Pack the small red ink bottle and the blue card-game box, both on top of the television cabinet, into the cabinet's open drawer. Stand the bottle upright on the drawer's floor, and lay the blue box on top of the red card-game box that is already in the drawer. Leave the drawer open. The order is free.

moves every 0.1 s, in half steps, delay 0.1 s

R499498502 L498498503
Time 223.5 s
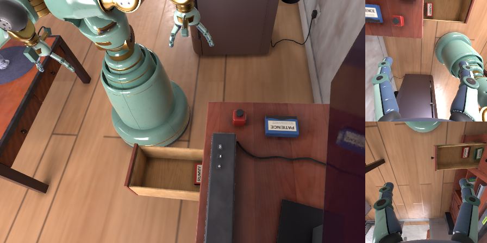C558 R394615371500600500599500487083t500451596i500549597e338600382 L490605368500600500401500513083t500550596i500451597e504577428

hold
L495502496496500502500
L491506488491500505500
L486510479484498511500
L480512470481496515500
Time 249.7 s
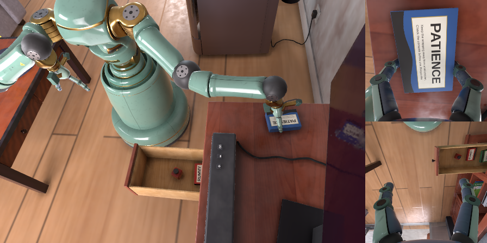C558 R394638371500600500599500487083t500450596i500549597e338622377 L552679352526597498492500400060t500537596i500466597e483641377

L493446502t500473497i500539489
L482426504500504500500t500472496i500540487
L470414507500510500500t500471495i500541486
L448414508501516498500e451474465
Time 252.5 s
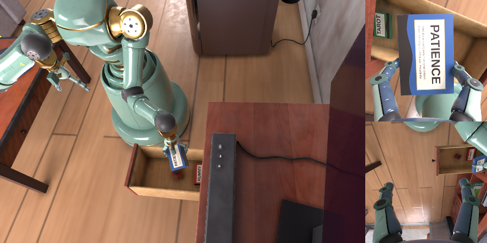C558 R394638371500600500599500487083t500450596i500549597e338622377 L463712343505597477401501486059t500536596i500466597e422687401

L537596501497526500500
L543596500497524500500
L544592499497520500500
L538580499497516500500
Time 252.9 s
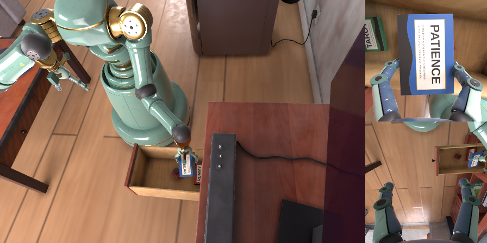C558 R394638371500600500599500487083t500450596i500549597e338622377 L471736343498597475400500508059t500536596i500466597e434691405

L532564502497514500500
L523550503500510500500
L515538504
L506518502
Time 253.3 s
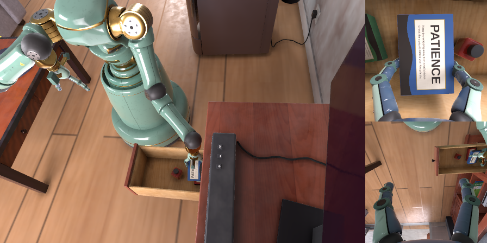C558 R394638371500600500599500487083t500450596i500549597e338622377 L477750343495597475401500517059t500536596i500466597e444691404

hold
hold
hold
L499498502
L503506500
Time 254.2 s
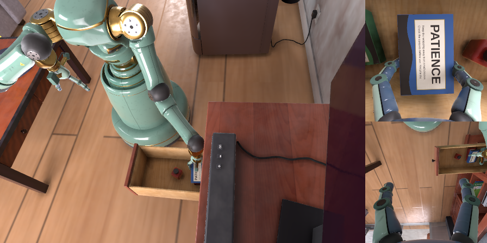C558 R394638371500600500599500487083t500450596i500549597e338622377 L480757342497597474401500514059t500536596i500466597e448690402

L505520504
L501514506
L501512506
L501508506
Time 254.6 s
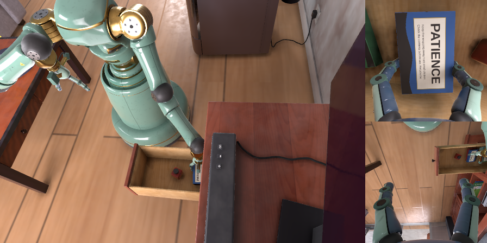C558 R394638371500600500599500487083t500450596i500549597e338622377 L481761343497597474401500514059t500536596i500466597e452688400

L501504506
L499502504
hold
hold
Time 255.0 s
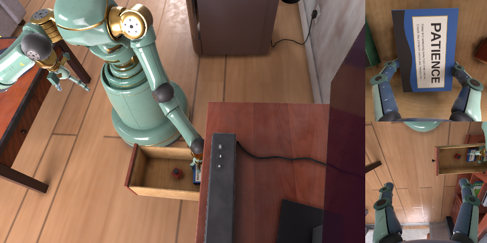C558 R394638371500600500599500487083t500450596i500549597e338622377 L481763343497596474401500514059t500536596i500466597e453688399

hold
L499498502t500485499i500523497
Lt500499500i500500501
Lt500502500i500498500
Lt500504500i500496500
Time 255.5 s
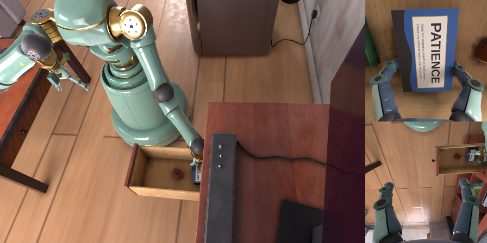C558 R394638371500600500599500487083t500450596i500549597e338622377 L481763343497596474401500514062t500537596i500464597e453688399

Lt500509500i500491500
Lt500510500i500489500
Lt500507500i500493500
Lt500502500
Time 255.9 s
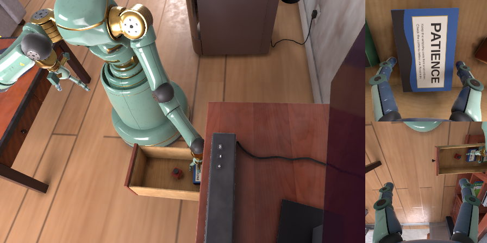C558 R394638371500600500599500487083t500450596i500549597e338622377 L481763343497597474401500514082t500547596i500454597e453688399

Lt500499500
hold
L499488502
L497470500
L491450498
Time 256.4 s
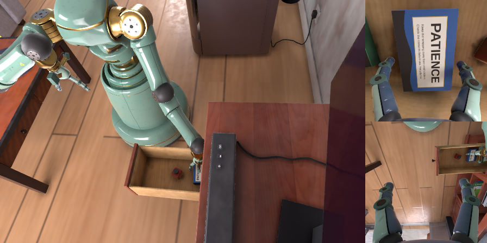C558 R394638371500600500599500487083t500450596i500549597e338622377 L481763343497597474401500514082t500547596i500453597e452688400

L478432499
L469420501
L463414502
L464416500
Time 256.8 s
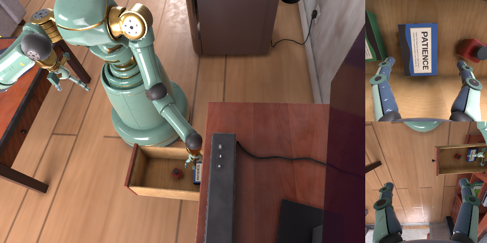C558 R394638371500600500599500487083t500450596i500549597e338622377 L477749343497597474401500514082t500547596i500453597e444691404

L468424498
L474438498
L478452499
L487468500
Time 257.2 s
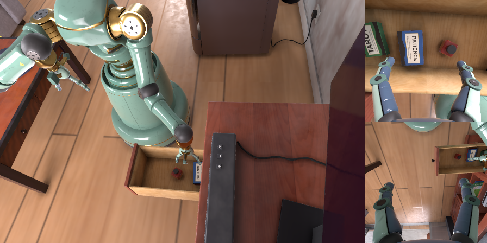C558 R394638371500600500599500487083t500450596i500549597e338622377 L470733343497597474401500514082t500547596i500453597e436692406

L494484501
hold
hold
hold
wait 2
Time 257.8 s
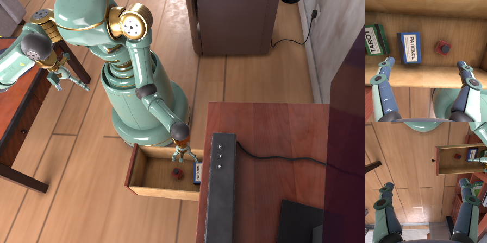C558 R394638371500600500599500487083t500450596i500549597e338622377 L469729342497597474401500514082t500547596i500453597e435692406

L503500500
hold
L500498500
hold
hold
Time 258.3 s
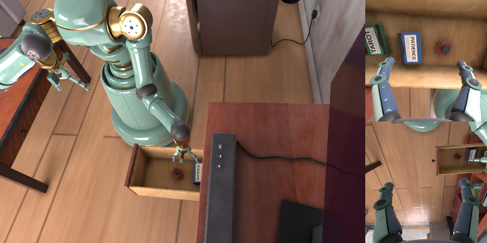C558 R394638371500600500599500487083t500450596i500549597e338622377 L469730342497597474401500514082t500547596i500453597e435692406

hold
hold
hold
hold
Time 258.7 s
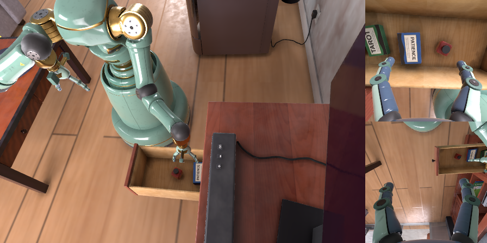C558 R394638371500600500599500487083t500450596i500549597e338622377 L469730342497597474401500514082t500547596i500453597e435692406

hold
hold
hold
hold
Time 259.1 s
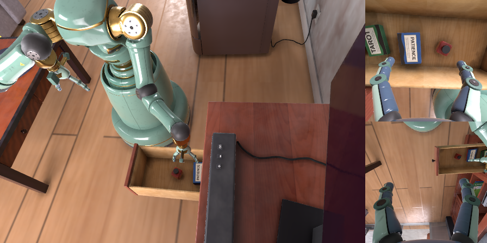C558 R394638371500600500599500487083t500450596i500549597e338622377 L469730342497597474401500514082t500547596i500453597e435692406

done
